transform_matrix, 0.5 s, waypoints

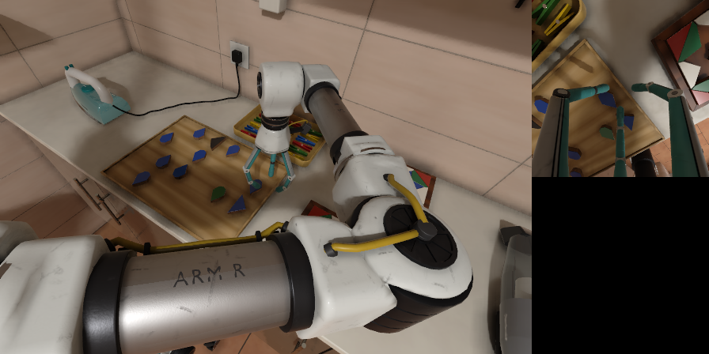R 530 -229 61, 0 -1 -100, -92 -38 0, 50, tips 0 -31 200, 27 16 199, -27 16 199. Base. Camera 144 -430 598, 56 31 -76, 54 -84 5
matrix: 0.383 -0.924 -0.001 0.530 -0.924 -0.383 -0.007 -0.229 0.006 0.004 -1.000 0.061; gripper: 0.050; thumb: 0.000 -0.031 0.200; index: 0.027 0.016 0.199; middle: -0.027 0.016 0.199
base: 0.000 0.000 0.000

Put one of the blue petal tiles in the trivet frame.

matrix: 0.250 -0.968 0.003 0.533 -0.968 -0.250 0.000 -0.187 0.001 -0.003 -1.000 0.042; index: 0.027 0.015 0.199
